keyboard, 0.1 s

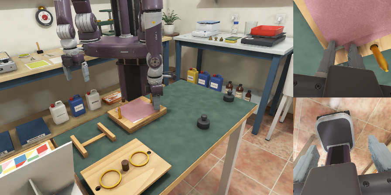R -367 330 850, 0 100 0, -96 0 29, 94. L 22 442 732, 0 100 0, -15 0 99, 26. Base. Camera 490, -3 48 88, 100 5 0

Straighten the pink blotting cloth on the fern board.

-
